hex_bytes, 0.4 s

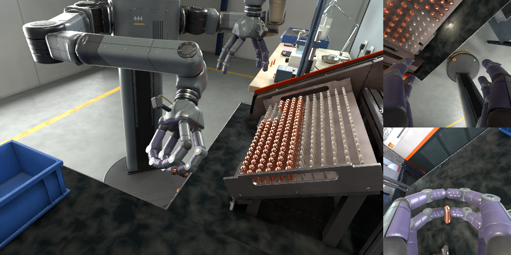R -25 370 413, -16 58 -80, -69 52 51, 0, tips 22 -10 155, 22 7 155, -22 15 155, -22 -15 156. L 213 265 912, 0 100 0, -94 0 -35, 151, tips 22 88 176, 22 -88 176, -22 -88 176, -22 88 176. Camera 546, 3 51 86, 100 -7 0

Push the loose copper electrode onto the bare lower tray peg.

61A67A68A9C1969727FFF800800800800800800800800800800800800800800800800800800000800800800800800800800800800800800800
